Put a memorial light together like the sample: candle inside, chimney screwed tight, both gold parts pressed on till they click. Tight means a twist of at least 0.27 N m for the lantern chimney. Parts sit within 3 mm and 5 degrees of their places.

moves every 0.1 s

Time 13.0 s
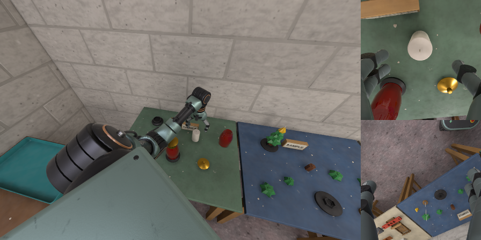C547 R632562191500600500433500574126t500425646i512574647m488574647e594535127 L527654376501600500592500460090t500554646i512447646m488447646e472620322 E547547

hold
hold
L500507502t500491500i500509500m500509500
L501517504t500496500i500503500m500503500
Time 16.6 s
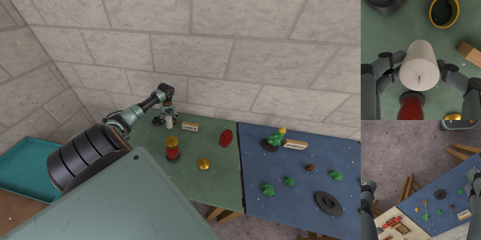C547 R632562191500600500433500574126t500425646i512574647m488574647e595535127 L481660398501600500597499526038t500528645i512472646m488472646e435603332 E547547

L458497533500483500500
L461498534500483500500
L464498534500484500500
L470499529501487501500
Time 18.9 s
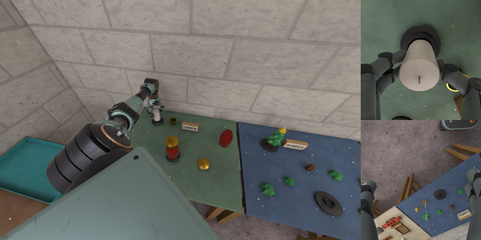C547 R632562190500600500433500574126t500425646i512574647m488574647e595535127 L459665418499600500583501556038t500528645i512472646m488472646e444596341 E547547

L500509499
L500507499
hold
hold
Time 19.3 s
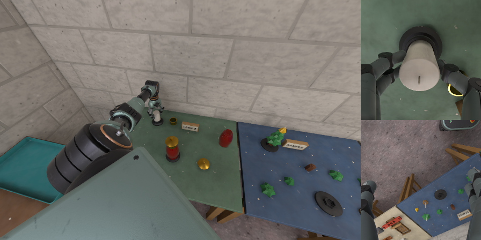C547 R632562190500600500433500574126t500425646i512574647m488574647e595535127 L459668418498600500583502556038t500528645i512472646m488472646e446597341 E547547

L500499499
hold
Lt500481495i500516496m500516496
L500498499t500494499i500505499m500506499
L500497499t500501500i500499500m500499500
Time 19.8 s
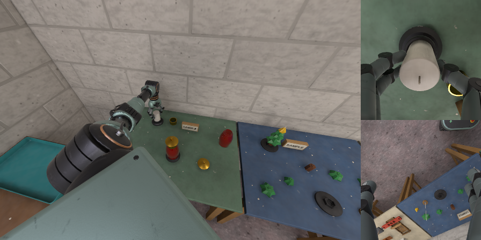C547 R632562191500600500433500574126t500425646i512574647m488574647e595535127 L459668419498600500583502556039t500529645i512472646m488472646e446597341 E547547

L499497499t500502500i500498500m500498500
L499495499t500503500i500497500m500497500
L499491499t500503500i500496500m500496500
L499486499t500512500i500487500m500488500
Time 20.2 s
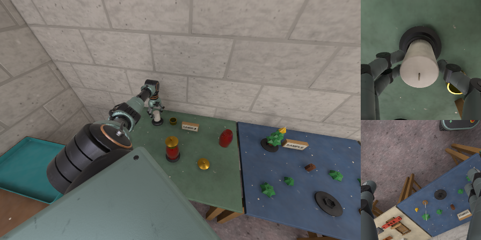C547 R632562190500600500433500574126t500425646i512574647m488574647e595535127 L459666419498600500583501556046t500532645i512469646m488469647e445596341 E547547

L500479498500501500500t500519500i500481500m500481500
L505473496500502500500t500523500i500477500m500477500
L519473490500502499500
L534479484500502499500
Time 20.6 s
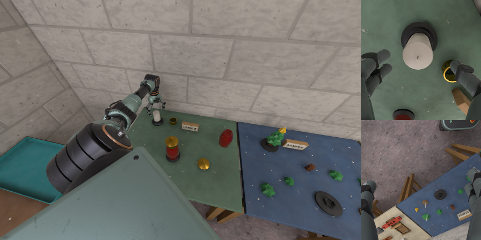C547 R632562190500600500433500574126t500425646i512574647m488574647e595535127 L462657417499600500584501554090t500554646i512447647m488447647e441595340 E547547

L544486480500503500500
L547492479
L549494478499502499500
L549495478499502499500
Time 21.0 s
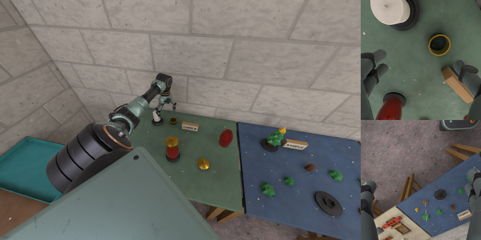C547 R632562191500600500433500574126t500425646i512574647m488574647e594535127 L481652409499600500586501551096t500557645i512444647m488444647e445600338 E547547

L549496477500503499500
L550497477
L548497478500502500500
L548496478499502500500
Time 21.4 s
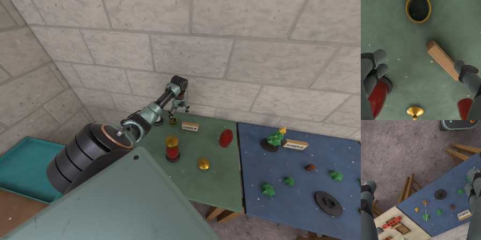C547 R632562190500600500433500574126t500425646i512574647m488574647e595535127 L502651399499600501588501548096t500557645i512444647m488444647e457608335 E547547

L549495479500503499500
L551495479
L549495478500502500500
L548494478500502500500
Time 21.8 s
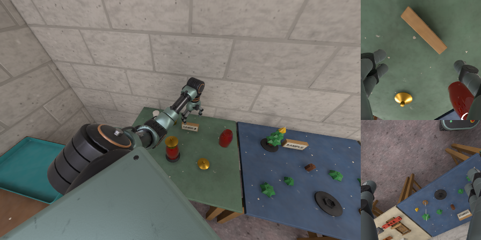C547 R632562190500600500433500574126t500425646i512574647m488574647e594535127 L523650391499600500589500546096t500557645i512444647m488444647e474612331 E547547

L550494479500503499500
L551495479
L550496479500502500500
L548496478500502500500
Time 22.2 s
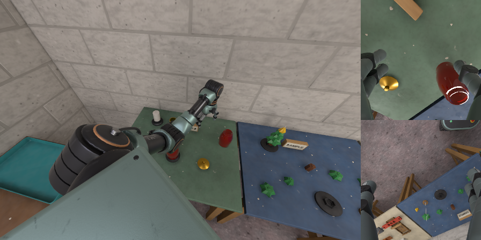C547 R632562190500600500433500574126t500425646i512574647m488574647e594535127 L544648382500600500590500543096t500557645i512444647m488444647e492611325 E547547

L546497479500503499500
L547498478
L544497480500502499500
L537496483500502500500
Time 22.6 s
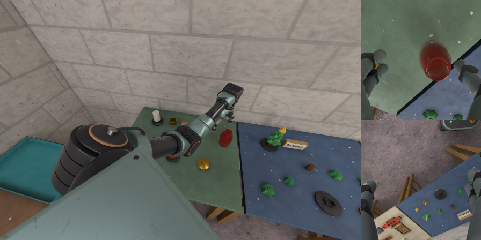C547 R632562190500600500433500574126t500425646i512574647m488574647e594535127 L564647373500600500592500540096t500557645i512444647m488444647e507606319 E547547

L526497487
L516498492
L509499496
L506498498501501499500
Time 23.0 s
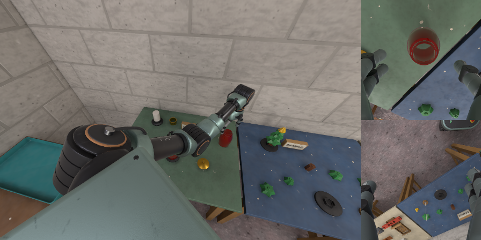C547 R632562190500600500433500574126t500425646i512574647m488574647e594535127 L572646369500600500592500538096t500557645i512444647m488444647e513602317 E547547

hold
L500499499
hold
hold
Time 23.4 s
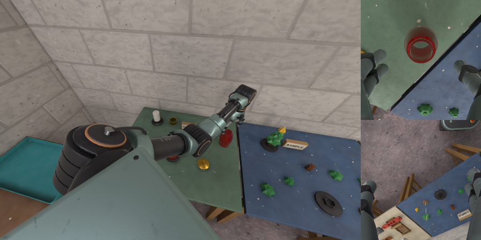C547 R632562190500600500433500574126t500425646i512574647m488574647e594535127 L574646369501600501593499538096t500557645i512444647m488444647e514602317 E547547

hold
hold
L497500500
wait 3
L499508502
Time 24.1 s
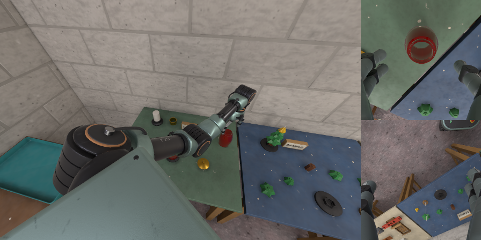C547 R632562190500600500433500574126t500425646i512574647m488574647e594535127 L573646369501600501593499538096t500557645i512444647m488444647e514602317 E547547

L499519503
L499532502
L500538500
L499536500
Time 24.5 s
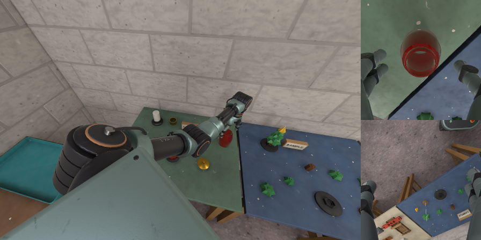C547 R632562190500600500433500574126t500425646i512574647m488574647e594535127 L574658369500600500593500538097t500557645i512444647m488444647e513603317 E547547

L498528500
L498519500
L499513500
L499506500
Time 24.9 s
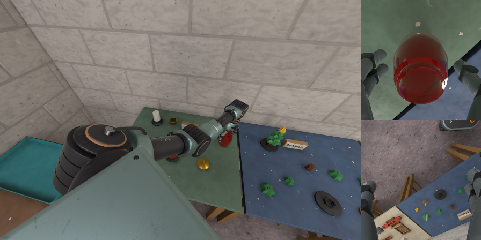C547 R632562190500600500433500574126t500425646i512574647m488574647e594535127 L574668369500600500593500538097t500557645i512444647m488444647e513602317 E547547

L499501500
hold
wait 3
Lt500489500i500509500m500508500
Lt500486500i500512500m500512500
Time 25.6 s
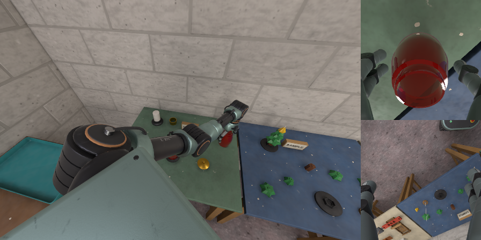C547 R632562190500600500433500574126t500425646i512574647m488574647e594535127 L574669370501600501593499538093t500555645i512445647m488445647e513602317 E547547

Li500512500m500512500
Li500512500m500512500
Li500505500m500505500
Lt500505500i500503500m500502500
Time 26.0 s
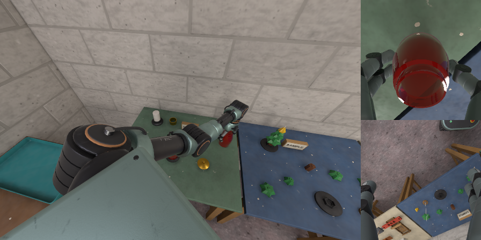C547 R632562190500600500433500574126t500425646i512574647m488574647e594535127 L574668370501600501593499538072t500546646i512456647m488457647e513602317 E547547

Lt500492500i500509499m500509499
Lt500481498i500517498m500516498
L499496500t500476497i500518498m500518498
L498491500499499500500t500472495i500523497m500522497
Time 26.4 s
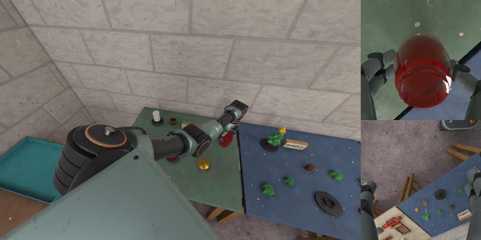C547 R632562190500600500433500574126t500425646i512574647m488574647e594535127 L574668370501600501593499538069t500545646i512459646m488459646e513602317 E547547

L495484502500498500500t500471495
L488478506500497500500
L477476511500496500500
L464477518500494500500
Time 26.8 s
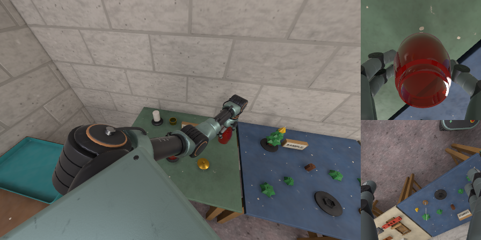C547 R632562190500600500433500574126t500425646i512574647m488574647e594535127 L570660372500600500591499541069t500545646i512459647m488460646e510605318 E547547

L456480523500494500500
L453483527500494500500
L454485527499495500500
L454484526499495500500
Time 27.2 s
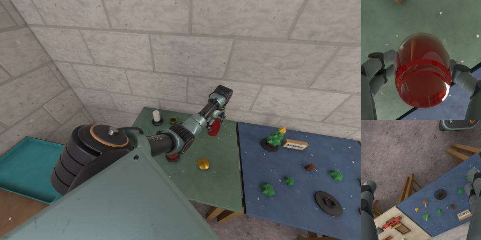C547 R632562190500600500433500574126t500425646i512574647m488574647e594535127 L552653382501600500587499549069t500545646i512459647m488460646e498609324 E547547

L454482526500494500500
L454483525500494500500
L453483524500494500500
L453484523500495500500
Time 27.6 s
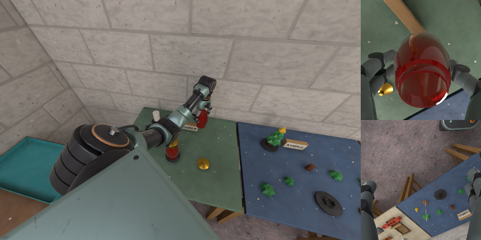C547 R632562190500600500433500574126t500425646i512574647m488574647e594535127 L533646393501600500583499556069t500545646i512459647m488460646e484608332 E547547

L452483523500495500500
L452483524500494500500
L452484524499494500500
L452487522499494500500
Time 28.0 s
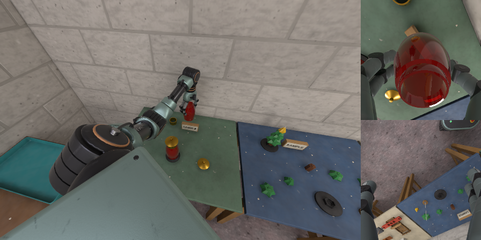C547 R632562190500600500433500574126t500425646i512574647m488574647e594535127 L513640403501600500578499563069t500545646i512459647m488460646e470603339 E547547

L451488521500494500500
L448489520501494500500
L448492517500495500500
L447496514500494500500
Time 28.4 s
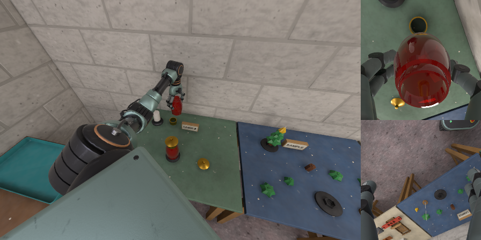C547 R632562190500600500433500574126t500425646i512574647m488574647e594535127 L493636412501600500573499569069t500545646i512459647m488460646e456597343 E547547

L446500512500494500500
L447504510500494500500
L449506509500495500500
L455507506500496500500
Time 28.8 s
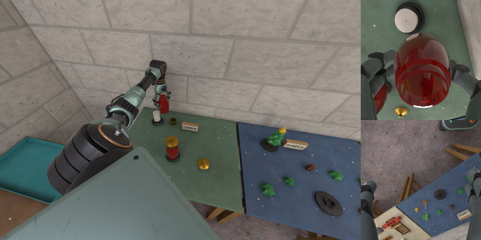C547 R632562190500600500433500574126t500425646i512574647m488574647e595535127 L471638417501600500567499575068t500545646i512459647m488460646e442591343 E547547

L464504503501496501500
L476502501
L486500500500499500500
L490500501500499500500
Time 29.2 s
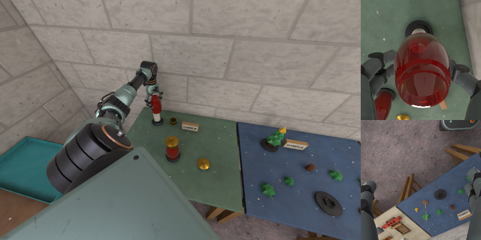C547 R632562190500600500433500574126t500425646i512574647m488574647e595535127 L461639418500600501564499577068t500545646i512459647m488460646e436588342 E547547

L494500500500499500500
L496499499
hold
hold
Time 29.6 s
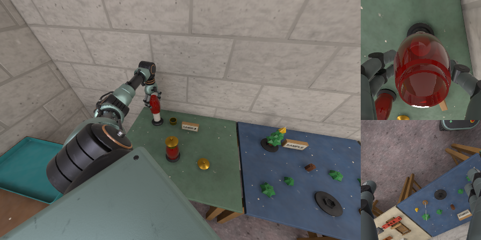C547 R632562190500600500433500574126t500425646i512574647m488574647e595535127 L458640419501600500563500578068t500545646i512459647m488460646e435587342 E547547

L500499499
L500503499501500500500
L501510498502500501500
L501520498
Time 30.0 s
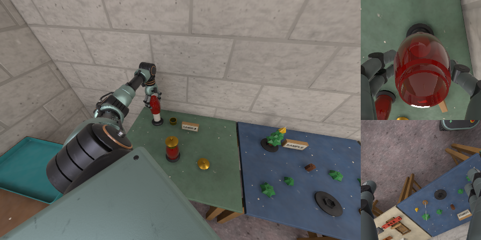C547 R632562190500600500433500574126t500425646i512574647m488574647e595535127 L458642419500600501563499578068t500545646i512459647m488460646e434588341 E547547

L501529499501500500500
L501531499
L500529498
L500522498
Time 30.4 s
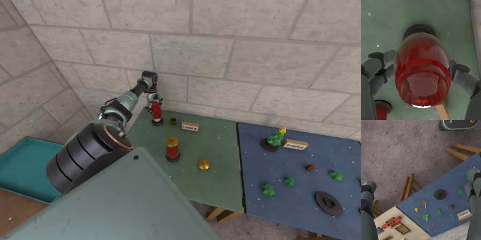C547 R632562190500600500433500574126t500425646i512574647m488574647e595535127 L459653418500600502563498578068t500545646i512459647m488460646e437593340 E547547

L499516498
L499508499
hold
hold
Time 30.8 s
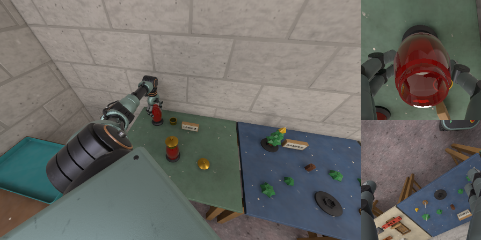C547 R632562190500600500433500574126t500425646i512574647m488574647e595535127 L459659418500600502563498578068t500545646i512459647m488460646e439595340 E547547

hold
hold
hold
L501498499
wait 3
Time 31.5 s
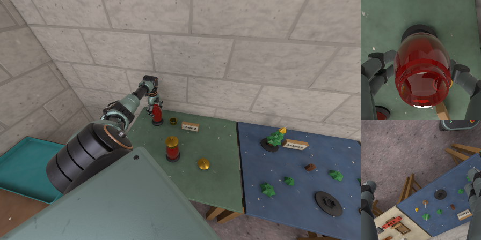C547 R632562190500600500433500574126t500425646i512574647m488574647e595535127 L459659418500600502563498578068t500545646i512459647m488460646e439595340 E547547

L498501498
L497502498
L497502498
L498502498
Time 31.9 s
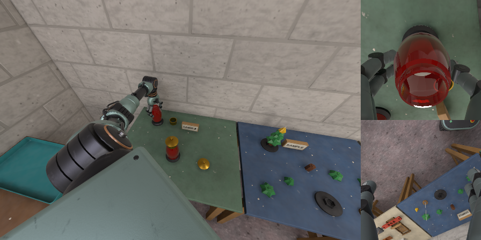C547 R632562190500600500433500574126t500425646i512574647m488574647e595535127 L458660418500600502563498578068t500545646i512459647m488460646e439595339 E547547

L499503498
L500504499
L500505500
L500506500500501500500
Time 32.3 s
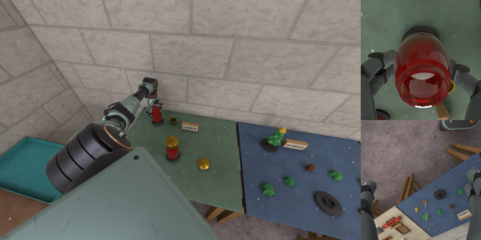C547 R632562190500600500433500574126t500425646i512574647m488574647e595535127 L458662418500600502563498578068t500545646i512459647m488460646e440596339 E547547

L500505499500507500500
L499505499500517500500
L499506499500533500500
L499506500500548500500
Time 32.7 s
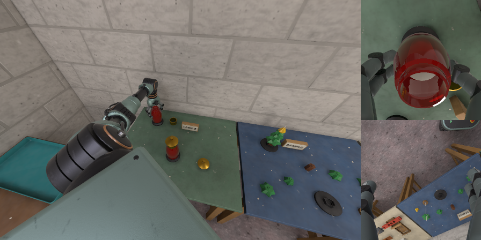C547 R632563191500600501433499574126t500425646i512574647m488574647e595535128 L458663419500600503579498561068t500545645i512459647m488460646e440596340 E547547

L499505500500556500500
L499505501500557500500
L499506501500557500500
L499506501500558500500
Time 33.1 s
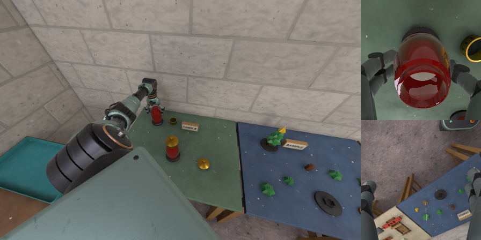C547 R632563191500600501433499574126t500425646i512574647m488574647e595535128 L458663419502600502597499475068t500545645i512459647m488460646e441595341 E547547

L500506501500559500500
L500506501500557500500t500473495m500522497
L500506501500557500500
L500506501500558500500
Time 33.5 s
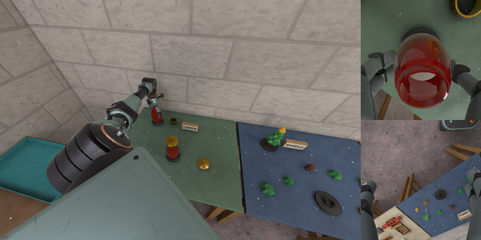C547 R632563191500600501433500574126t500425646i512574647m488574647e595535128 L458663419503600500547499412068t500545645i512460647m488460646e443595342 E547547

L501506501500558500500
L501505500500557500500
L502505500501558500500
L502506499501559500500
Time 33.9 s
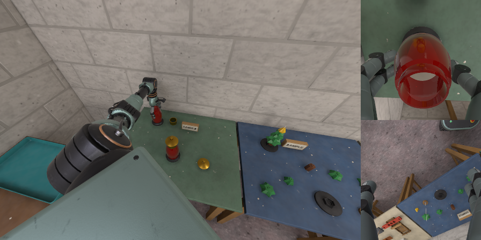C547 R632563191500600500433500574126t500425646i512574647m488574647e595534128 L459663419502600499478499402068t500546645i512460647m488460647e445594343 E547547

L501505499500558500500
L501505498500558500500
L501506498500557500500
L501506498500558500500
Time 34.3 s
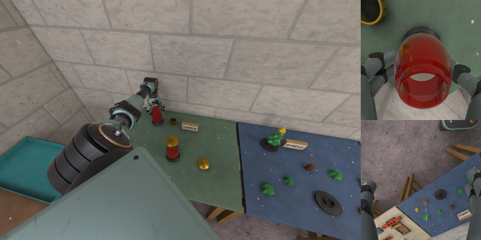C547 R632563191500600500433500574126t500425646i512574647m488574647e594534128 L459663419500600498409499458068t500546645i512460647m488460647e446595343 E547547

L501506498500558500500
L501506497500558500500
L500506497500559500500
L500506497499558500500
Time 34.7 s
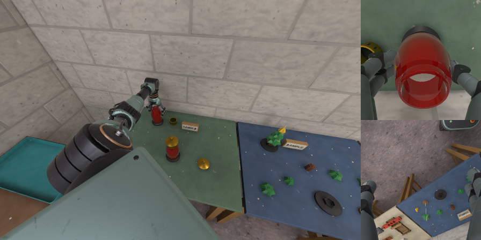C547 R632563191500600500433500574126t500425646i512574647m488574647e595534128 L459663419498600500407499538068t500546645i512460647m488460647e445595342 E547547

L499505497499558500500
L499505497500558500500
L499505497500557500500
L498504497500557500500
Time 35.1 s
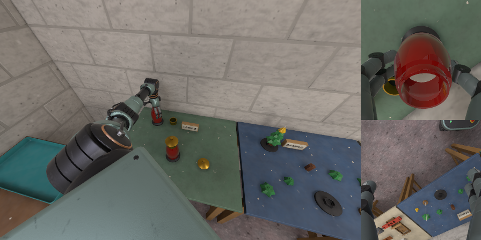C547 R632562191500600500433500574126t500425646i512574647m488574647e594534128 L458664419498600501455498589068t500546645i512460647m488460647e443596341 E547547

L499504498500549500500
L499503498500540500500
L499503498500524500500
L499503498500509500500
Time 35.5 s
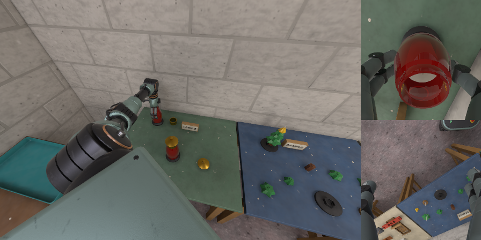C547 R632562191500600500433500574126t500425646i512574647m488574647e594535127 L458664418499600502510498600068t500546645i512460647m488460647e442596340 E547547

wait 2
L499501499t500486499i500511499m500511499
L499500498t500501500i500501500m500501500
L499498498t500501500i500499500m500499500
L499496499500498500500t500502500i500497500m500497500
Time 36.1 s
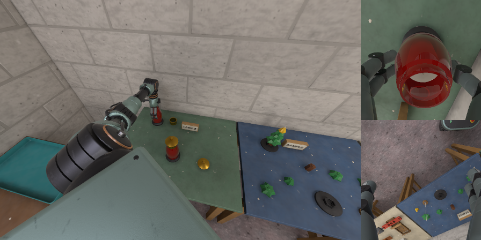C547 R632562191500600500433500574126t500425646i512574647m488574647e595535127 L458663418499600502510499599072t500549645i512459647m488460647e441596340 E547547

L500496500500485500500t500502500i500496500m500496500
L501496500500469500500t500507500i500490500m500489500
L501497499500455500500t500509500i500488500m500488500
L500497499500447500500t500505500
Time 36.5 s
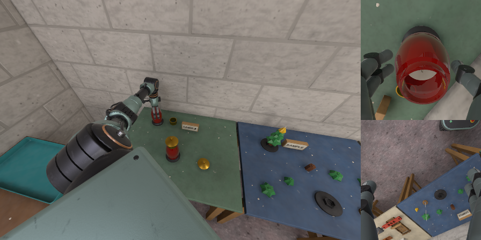C547 R632562190500600500433500574126t500425646i512574647m488574647e595535127 L458662418498600501472499596087t500554645i512450647m488450647e442596340 E547547

L500498500500445500500
L500498501500445500500
L500498501499445499500
L500497501499443499500
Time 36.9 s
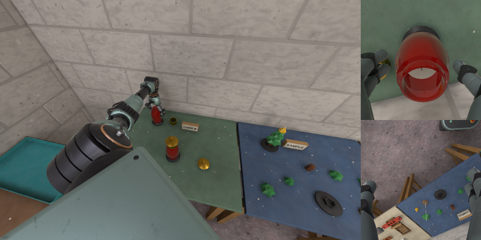C547 R632562190500600500433500574126t500425646i512574647m488574647e595535127 L459662418499600499412499547093t500556645i512445647m488446647e444595341 E547547

L500497500500443500500
L499497500500445500500
L498498499500444500500
L498498500500444500500
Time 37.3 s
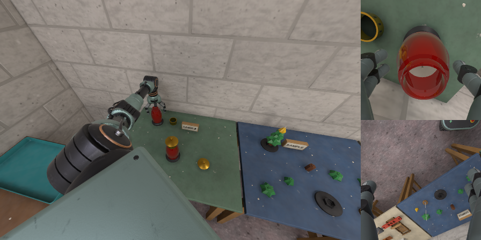C547 R632562190500600500433500574126t500425646i512574647m488574647e595535127 L459661418500600498402500479093t500556645i512445647m488446647e445594342 E547547

L498498500499444500500
L498498500500445499500
L498498499500445500500
L498497499500445500500
